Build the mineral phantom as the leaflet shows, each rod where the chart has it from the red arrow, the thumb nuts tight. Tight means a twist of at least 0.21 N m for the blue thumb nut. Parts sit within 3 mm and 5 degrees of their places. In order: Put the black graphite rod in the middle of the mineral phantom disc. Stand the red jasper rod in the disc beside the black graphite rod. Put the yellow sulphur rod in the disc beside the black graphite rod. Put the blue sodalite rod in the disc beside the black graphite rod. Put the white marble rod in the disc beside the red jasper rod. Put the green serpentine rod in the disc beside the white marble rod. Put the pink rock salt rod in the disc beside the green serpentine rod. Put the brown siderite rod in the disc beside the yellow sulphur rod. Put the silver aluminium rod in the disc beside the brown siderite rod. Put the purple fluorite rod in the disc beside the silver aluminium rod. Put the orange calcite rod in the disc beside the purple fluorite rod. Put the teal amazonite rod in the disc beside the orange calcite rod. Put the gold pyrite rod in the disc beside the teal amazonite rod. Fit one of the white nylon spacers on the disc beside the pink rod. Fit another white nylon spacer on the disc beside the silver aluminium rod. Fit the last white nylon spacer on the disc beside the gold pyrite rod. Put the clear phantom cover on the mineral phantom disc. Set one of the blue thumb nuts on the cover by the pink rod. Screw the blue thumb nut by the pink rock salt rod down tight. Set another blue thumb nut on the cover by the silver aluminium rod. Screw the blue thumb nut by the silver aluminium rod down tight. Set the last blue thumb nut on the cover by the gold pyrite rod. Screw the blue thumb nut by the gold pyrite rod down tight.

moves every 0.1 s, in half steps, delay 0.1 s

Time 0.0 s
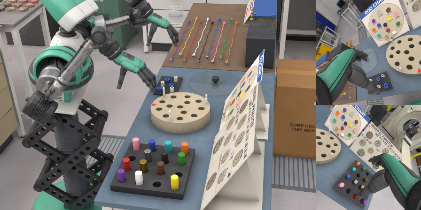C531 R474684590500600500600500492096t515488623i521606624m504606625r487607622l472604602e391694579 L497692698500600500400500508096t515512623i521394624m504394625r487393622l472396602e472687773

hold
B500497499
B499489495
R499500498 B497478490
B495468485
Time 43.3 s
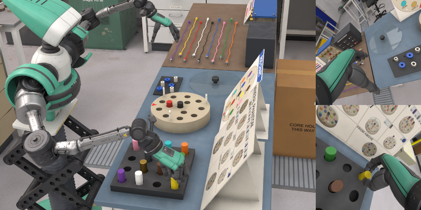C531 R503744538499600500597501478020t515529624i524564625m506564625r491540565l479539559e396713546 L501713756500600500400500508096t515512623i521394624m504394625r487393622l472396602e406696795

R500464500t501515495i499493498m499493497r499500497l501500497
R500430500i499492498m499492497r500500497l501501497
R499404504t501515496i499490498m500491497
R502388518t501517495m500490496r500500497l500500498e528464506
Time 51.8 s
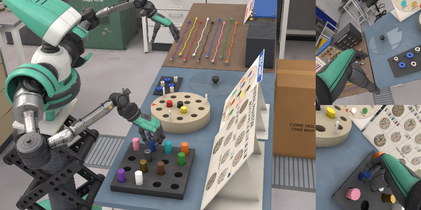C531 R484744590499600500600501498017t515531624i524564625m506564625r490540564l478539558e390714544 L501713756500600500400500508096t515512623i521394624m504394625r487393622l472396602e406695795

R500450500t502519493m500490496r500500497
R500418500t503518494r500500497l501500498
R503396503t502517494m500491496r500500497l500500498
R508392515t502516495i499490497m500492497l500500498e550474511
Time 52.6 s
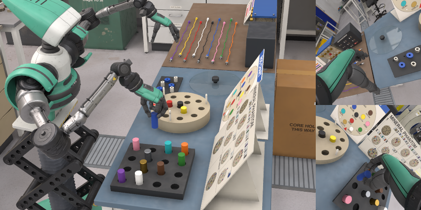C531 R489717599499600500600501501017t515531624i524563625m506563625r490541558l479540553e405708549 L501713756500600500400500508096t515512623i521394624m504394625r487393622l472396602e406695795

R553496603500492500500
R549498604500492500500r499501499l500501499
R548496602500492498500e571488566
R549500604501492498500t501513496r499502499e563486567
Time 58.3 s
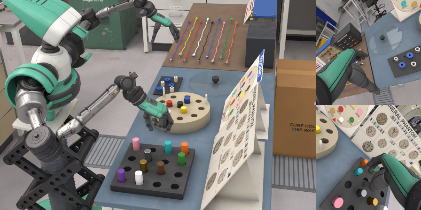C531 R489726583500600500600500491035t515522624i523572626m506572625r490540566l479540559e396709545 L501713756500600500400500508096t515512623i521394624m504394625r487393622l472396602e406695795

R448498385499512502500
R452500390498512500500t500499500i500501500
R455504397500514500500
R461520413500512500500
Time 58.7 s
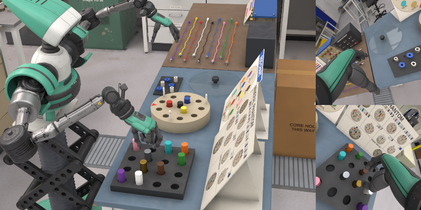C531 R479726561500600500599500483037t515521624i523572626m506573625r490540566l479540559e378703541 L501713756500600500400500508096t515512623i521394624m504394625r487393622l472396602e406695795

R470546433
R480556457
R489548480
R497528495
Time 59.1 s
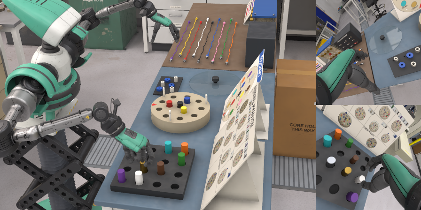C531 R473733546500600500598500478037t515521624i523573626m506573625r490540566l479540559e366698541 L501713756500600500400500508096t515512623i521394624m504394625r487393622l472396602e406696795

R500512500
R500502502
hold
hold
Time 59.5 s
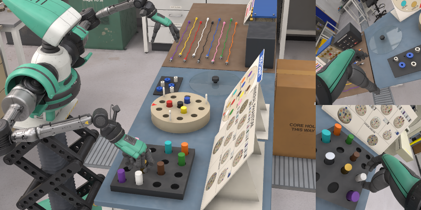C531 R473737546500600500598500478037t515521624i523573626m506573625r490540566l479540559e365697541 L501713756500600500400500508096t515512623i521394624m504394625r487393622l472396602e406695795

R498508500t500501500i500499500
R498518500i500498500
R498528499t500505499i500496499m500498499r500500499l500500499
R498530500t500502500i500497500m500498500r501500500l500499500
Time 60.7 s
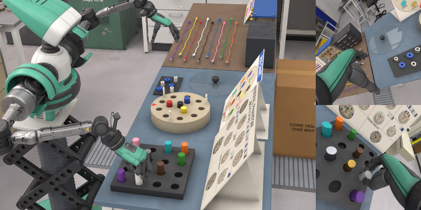C531 R472744546499600500598501478018t515531624i523563625m506564625r490540565l479539558e364697541 L501713756500600500400500508096t515512623i521394624m504394625r487393622l472396602e406695795

R498474500t501514496r500500497
R500446500r500500497l500500498
R502416500r500500497l500500498
R504396507t501516495i499492498m500491497r500500497l500500498
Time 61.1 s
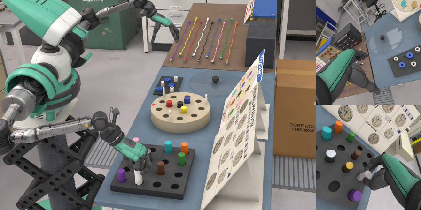C531 R472737546500600500598500478018t515531624i524563625m506564625r490540561l479540556e364697541 L501713756500600500400500508096t515512623i521394624m504394625r487393622l472396602e406696795

R505390523t502518494i499491497l500501498
R509410549t502519494m500490496r500501497l500501498e551514496
R515442581500504500500t502518494l500501498
R518474605l500501498
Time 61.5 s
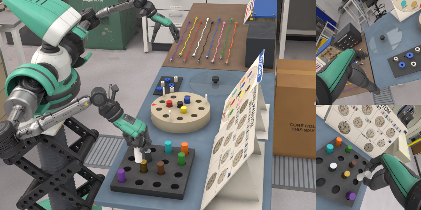C531 R474718552500600500597500478017t515531624i524562625m506564625r490541558l479541553e370699541 L501713756500600500400500508096t515512623i521394624m504394625r487393622l472396602e406695795

R518492613500504502500t502517495i498492498m499491497r499501499
R518498613500504502500i498493498l500501499
R521500614500504500500r500501499
R521500616500504500500t501516495r500501499
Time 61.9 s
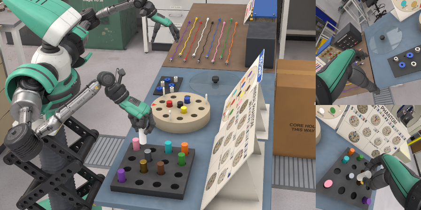C531 R477716574499600500597501474017t516531624i524563625m506564625r490542557l478542551e384703542 L501713756500600500400500508096t515512623i521394624m504394625r487393622l472396602e406696795

R521500616500504500500t501515496m500492497e596512531
R523500616500504500500t501514496i499493498r500501499e597506539
R525500613500504500500e597504547
R525500613500504500500t501513496i499494498m500493497e597502555
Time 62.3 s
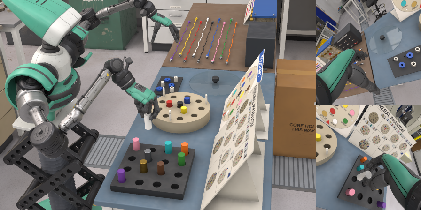C531 R482716597500600500596500471017t515531624i524563625m506564625r490543556l478542551e403706547 L501713756500600500400500508096t515512623i521394624m504394625r487393622l472396602e406696795

R523500616500504500500e590488559
R520502619502504500500t501512496e579464557
R519500617502504500500e569442558
R519502615500504500500e561430560
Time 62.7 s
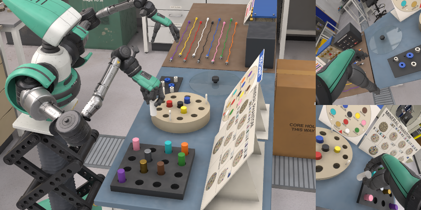C531 R486717620499600500595501468017t515531624i524563625m506563625r490543556l478542551e421704559 L501713756500600500400500508096t515512623i521394624m504394625r487393622l472396602e406695795

R520500612500504500500t501514496e560436570
R520508610t501516495i499493498m500492497e555450577
R519522607502504500500e549466579
R512538588e538490567
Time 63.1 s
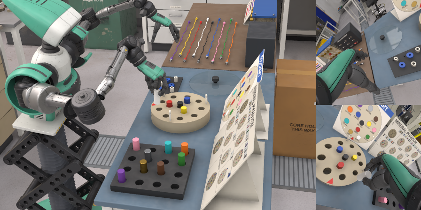C531 R490718643499600500594501466017t515531624i524563625m506563625r490543556l478542551e433692573 L501713756500600500400500508096t515512623i521394624m504394625r487393622l472396602e406696795

R505558554e524516542
R500558525e509524514
R497546507
R498522500
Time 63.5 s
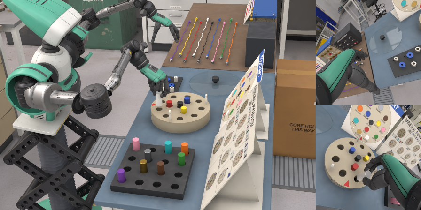C531 R492729653499600500594501465017t515531624i524563625m506563625r490543556l478542551e439692582 L501713756500600500400500508096t515512623i521394624m504394625r487393622l472396602e406696795

R498510499
hold
hold
hold
R500502500
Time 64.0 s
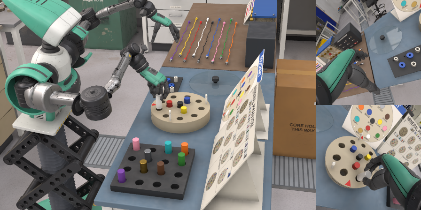C531 R491731653499600501594501465017t515531624i524563625m506563625r490543556l478542551e439694581 L501713756500600500400500508096t515512623i521394624m504394625r487393622l472396602e406696795

R500506500
R498510500
R498512500
R500516500
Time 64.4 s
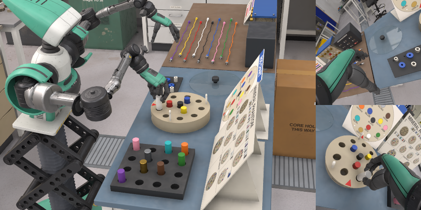C531 R491732653499600501594501465017t515531624i524563625m506563625r490543556l478542551e439695581 L501713756500600500400500508096t515512623i521394624m504394625r487393622l472396602e406696795

R500518500
R500526500
R502536500t501512497i499495499m500494498
R501538498t500504499i500498499m500498499
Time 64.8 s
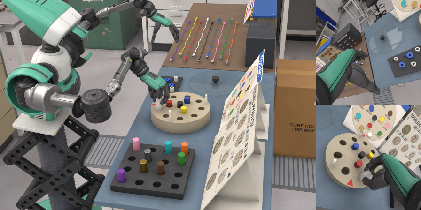C531 R491737653499600501594501465017t515531624i524563625m506563625r490543556l478542551e439697581 L501713756500600500400500508096t515512623i521394624m504394625r487393622l472396602e406696795

R501532498t500499500i500501500m500501500
R500518498t500499500
R500508498t500499500i500502500m500502500
Rt500499500i500503500m500503500
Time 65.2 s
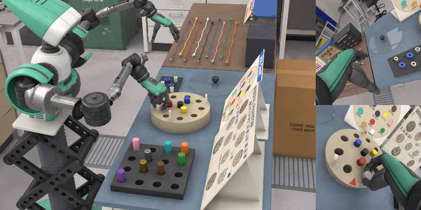C531 R491742653499600501594501465021t515528624i524564625m506564625r490543556l478542551e438700581 L501713756500600500400500508096t515512623i521394624m504394625r487393622l472396602e406696795

Rt500497500i500505500m500505500
Rt500497499
Rt500497499
R500490500t500499500
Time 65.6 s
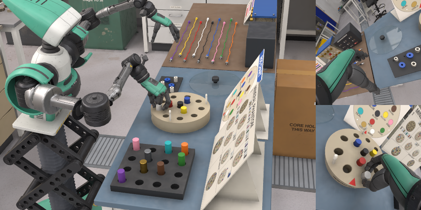C531 R492743653499600501594501465029t515525624i524569625m506569625r490543556l478542551e438700581 L501713756500600500400500508096t515512623i521394624m504394625r487393622l472396602e406696795

R500476498r500500501e500482502
R501448494r500499502l500500503
R501420487i500501500r500498506l501498505
R506418464500498500500t500499500m500501500r500499504l501497505
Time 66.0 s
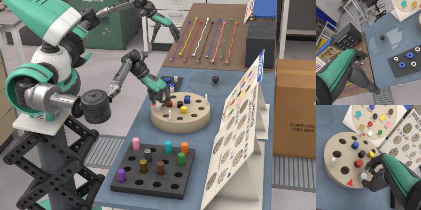C531 R492736652500600501594501465030t515524624i524569625m506569625r490542557l478542552e438697580 L501713756500600500400500508096t515512623i521394624m504394625r487393622l472396602e406695795

R514442427500494500500r500499506l501498505
R519474399500490500500i500501500r500499505l500500503
R524492385500490500500t500499500l500500502e442502421
R524500383500490500500i500501500m500501500l500500502
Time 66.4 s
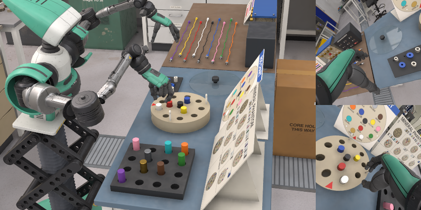C531 R495726637500600501595500469032t515523624i524570625m506570625r490540564l479540558e433694572 L501713756500600500400500508096t515512623i521394624m504394625r487393622l472396602e406695795

R524498385500490500500r500500501
R524500385500488500500t500499500i500501500
R526500385500488500500
R524502385500490500500t500499500i500501500m500501500e445504457
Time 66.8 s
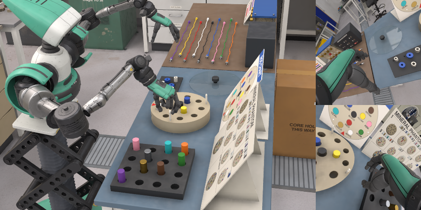C531 R500726614499600501597501477033t515523624i524571625m506571625r490540566l479539560e421695558 L501713756500600500400500508096t515512623i521394624m504394625r487393622l472396602e406695795

R523498386500490500500
R523496388500490498500t500499500i500501500
R521498388500490498500
R523502388500488500500t500498500i500501500m500501500
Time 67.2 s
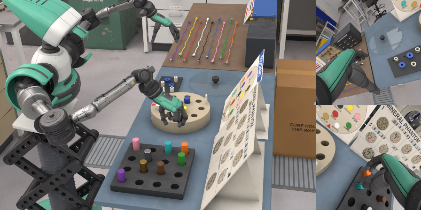C531 R505726591500600500599501484035t515522624i524572625m506572625r490540566l479539560e411696551 L501713756500600500400500508096t515512623i521394624m504394625r487393622l472396602e406696795

R525508387500488500500
R523522404500490500500
R517546432e488510494
R509554461
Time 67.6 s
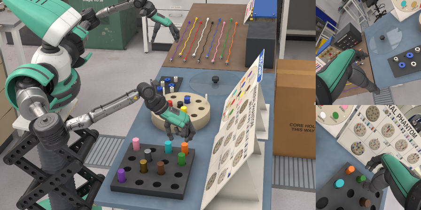C531 R509729571499600501600501492037t515521624i524573625m506573625r490540566l479539560e406698548 L501713756500600500400500508096t515512623i521394624m504394625r487393622l472396602e406696795

R502544483498500499500
R499526496
R498512500
R500502500
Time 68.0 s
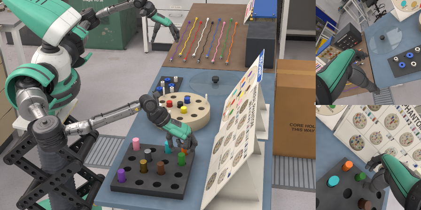C531 R510737567499600500600501492038t515520624i524573625m506573625r490540566l479539560e404701548 L501713756500600500400500508096t515512623i521394624m504394625r487393622l472396602e406695795

hold
hold
R500506502t500501500m500499500
R501516504t500502500i500498500m500498500
R501526504t501504500
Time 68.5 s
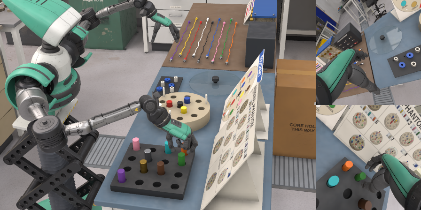C531 R510737567500600500600500492037t515520624i524573625m506573625r490540566l479539560e404701548 L501713756500600500400500508096t515512623i521394624m504394625r487393622l472396602e406695795

R501530504t500501500m500498500
R500526502t500506500i500494500m500493500
R500518502t500509500i500490500m500495500
R500508500i500495500m500495500
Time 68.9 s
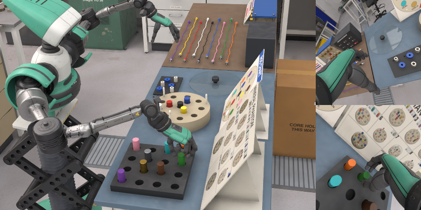C531 R510743568499600500600501492031t515524624i524570625m506570625r490540566l479539560e404703548 L501713756500600500400500508096t515512623i521394624m504394625r487393622l472396602e406695795

Rt500503500i500495500m500495500
Rt500502499i499498499m500498499
Rt501513496i499492498m500494497r500501498l500500498
Rt502521493i498490497m500492496r500500497l501500497
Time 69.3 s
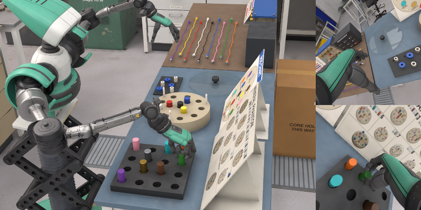C531 R510744568499600500600501492020t515529624i524563625m506564626r490540566l479539560e404703548 L501713756500600500400500508096t515512623i521394624m504394625r487393622l472396602e406695795

R498492500t502519494i499491497
R498478499t502519494i498490497m500491497r500500497l501501497
R500450498t502518494r500500497
R500420500l500500498
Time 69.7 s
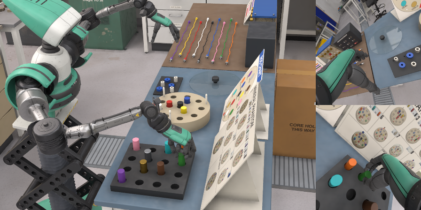C531 R510742568499600500600501492017t515531624i524562625m506564625r490540563l479540556e404703548 L501713756500600500400500508096t515512623i521394624m504394625r487393622l472396602e406695795

R498398509r500500497l500500498
R495390522e514460507
R491410547500496500500t502517494m500492497r500501497l500501498
R488442579500488500500t502517495i499491497l500501498
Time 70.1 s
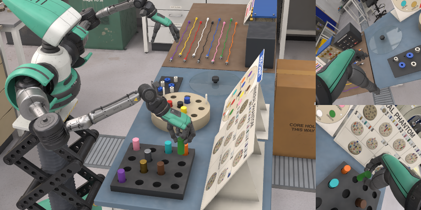C531 R510725570500600500600500492017t515531624i524563625m506564625r491540559l479540554e406697548 L501713756500600500400500508096t515512623i521394624m504394625r487393622l472396602e406696795

R485474604500482502500t501516495
R485490612500482500500r499501499l500501498
R483498613500484500500m499493497r499501499
R479502612500484500500e524496515
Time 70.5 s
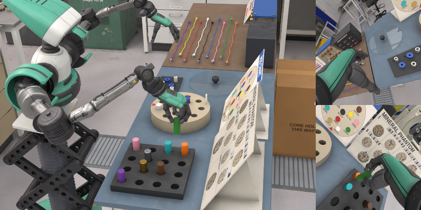C531 R507717588500600500600500501017t515531624i524562625m506564625r490541557l478541552e410694551 L501713756500600500400500508096t515512623i521394624m504394625r487393622l472396602e406696795

R475502613500484502500t501515495i498493498r500501499e527492518
R477498614500484502500e532490523
R481498613500484500500e540490532
R484500615502482500500
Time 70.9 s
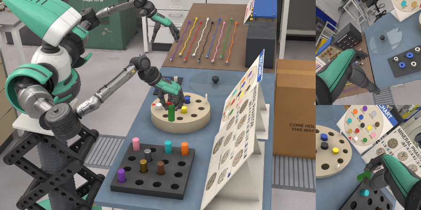C531 R503717610499600499599501512017t515531624i524562625m505564625r490542556l478542551e416693555 L501713756500600500400500508096t515512623i521394624m504394625r487393622l472396602e406695795

R485508610502482500500
R484518600502484500500
R485536577500488500500
R489556548
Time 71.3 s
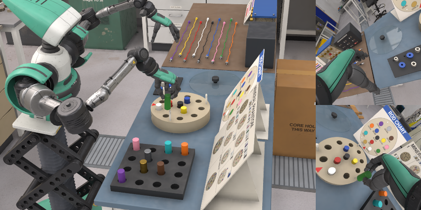C531 R500719632500600500597500524017t515531624i524562625m505564625r490542556l478542551e424693562 L501713756500600500400500508096t515512623i521394624m504394625r487393622l472396602e406695795

R492560520
R495548505e497516497
R498526500e497504497
hold
